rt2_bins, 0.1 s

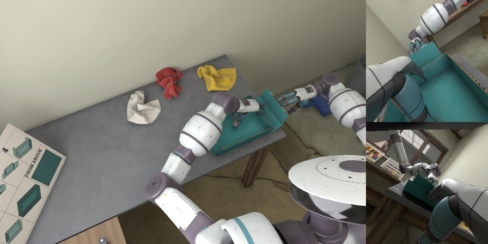R 710 -333 744, -1 70 -71, 0 71 70, 119, tips 21 -14 152, 30 127 154, 6 130 155. L 699 -132 767, 2 -13 -99, -16 98 -13, 119, tips 22 18 150, 29 -129 154, 6 -134 152. Base. Camera 47 354 2007, 51 -12 -85, -29 -96 -4

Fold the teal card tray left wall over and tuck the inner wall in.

0 128 129 129 128 128 128 0 128 128 128 128 128 128 128 128 128 128 128 128 128 128 128 0 128 128 128 128 128 128 128 128 128 128 128 128
